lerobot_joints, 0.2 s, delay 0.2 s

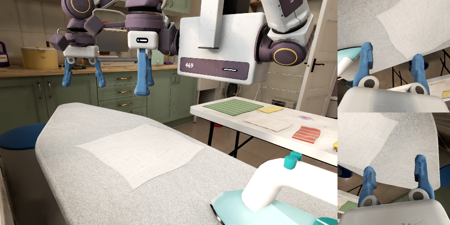R joints 136 4 32 80 44 -54 -65, 460 -141 1039, -1 -1 -100, 76 -65 0, 72. L joints 138 -5 34 75 41 -61 -57, 452 78 1066, -1 0 -100, -76 -65 1, 72. Torso joints 482. Base. Camera 708 357 1135, -72 -62 -31, -66 75 4
{"right_j1.pos": 135.6, "right_j2.pos": 3.6, "right_j3.pos": 32.0, "right_j4.pos": 79.7, "right_j5.pos": 44.2, "right_j6.pos": -53.7, "right_j7.pos": -65.2, "right_grip.pos": 100, "left_j1.pos": 138.0, "left_j2.pos": -5.2, "left_j3.pos": 34.1, "left_j4.pos": 74.5, "left_j5.pos": 40.7, "left_j6.pos": -61.2, "left_j7.pos": -57.0, "left_grip.pos": 100, "t1.pos": 482.3, "forward.pos": 0.0, "left.pos": 0.0, "turn_left.pos": 0.0}

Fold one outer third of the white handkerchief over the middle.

{"right_j1.pos": 121.2, "right_j2.pos": -5.3, "right_j3.pos": 26.8, "right_j4.pos": 73.3, "right_j5.pos": 29.3, "right_j6.pos": -46.0, "right_j7.pos": -83.8, "right_grip.pos": 100, "left_j1.pos": 121.9, "left_j2.pos": -8.3, "left_j3.pos": 23.4, "left_j4.pos": 71.4, "left_j5.pos": 23.5, "left_j6.pos": -49.0, "left_j7.pos": -80.3, "left_grip.pos": 100, "t1.pos": 482.4, "forward.pos": -0.1, "left.pos": 0.1, "turn_left.pos": 0.0}
